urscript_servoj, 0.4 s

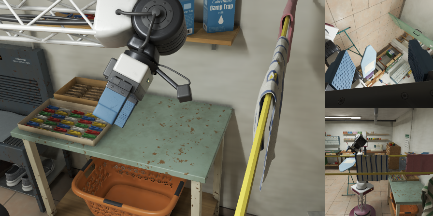R joints 34 -1 -2 95 -42 111 -5, 432 -423 1497, -67 -29 -68, -34 -70 63, 82. Camera 327 -921 1830, 32 78 -54, 91 -40 -4
servoj([0.6004, -0.0183, -0.0304, 1.6575, -0.7246, 1.9421, -0.0945])
rq_move(33)

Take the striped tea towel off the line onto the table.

servoj([0.4394, -0.0021, 0.0449, 1.7479, -0.9939, 1.9385, 0.3106])
rq_move(57)
